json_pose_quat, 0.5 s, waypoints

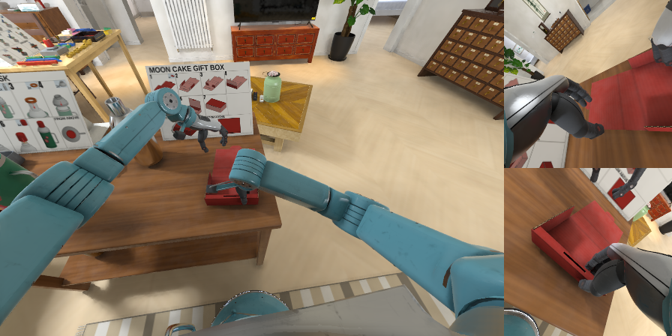R 444 -33 792, -27 3 -96, 96 -11 -27, 11, tips 15 39 123, 22 65 124, 4 65 125. L 649 45 856, 0 -1 -100, -39 92 0, 52, tips 15 -13 124, 21 -80 126, 4 -80 125. Base. Camera 173 -13 1285, 63 -11 -77, -17 -99 0
{"right": {"position": [0.444, -0.033, 0.792], "rotation": [0.103, -0.740, -0.658, 0.092], "gripper": 0.011, "thumb": [0.015, 0.039, 0.123], "index": [0.022, 0.065, 0.124], "middle": [0.004, 0.065, 0.125]}, "left": {"position": [0.649, 0.045, 0.856], "rotation": [0.000, 0.201, -0.980, 0.003], "gripper": 0.052, "thumb": [0.015, -0.013, 0.124], "index": [0.021, -0.080, 0.126], "middle": [0.004, -0.080, 0.125]}, "base": [0.000, 0.000, 0.000]}

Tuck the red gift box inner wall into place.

{"right": {"position": [0.444, -0.034, 0.792], "rotation": [0.103, -0.738, -0.660, 0.092], "gripper": 0.014, "thumb": [0.015, 0.037, 0.123], "index": [0.021, 0.068, 0.124], "middle": [0.004, 0.067, 0.125]}, "left": {"position": [0.649, 0.045, 0.855], "rotation": [-0.001, 0.200, -0.980, 0.002], "thumb": [0.016, -0.013, 0.124], "index": [0.021, -0.080, 0.125], "middle": [0.004, -0.080, 0.126]}}
